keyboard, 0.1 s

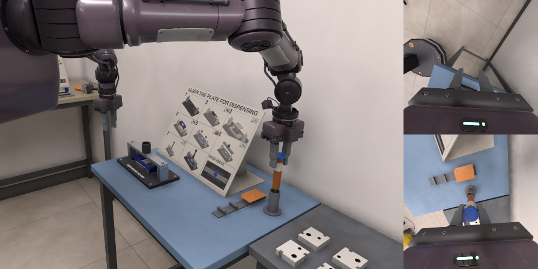R 233 400 835, 0 100 0, 88 0 48, 30. L -353 459 1236, 0 100 -1, 50 0 87, 35. Base. Camera 565, 1 36 93, 100 -4 0

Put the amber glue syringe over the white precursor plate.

R> a2 r9 w1 x30
